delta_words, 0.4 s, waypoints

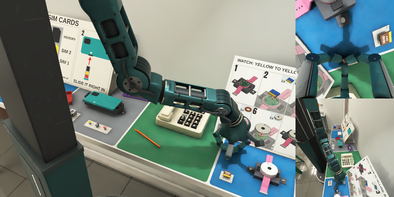R 282 726 636, 0 100 0, -99 0 -17, 15, tips 0 -17 137, 11 7 136, -15 8 137. Base. Camera 734, 0 61 79, 100 0 0

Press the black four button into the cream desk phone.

R left 20 up 52 away 26 ccw 13 close 14t500504497i496498498m507496496 B500500500
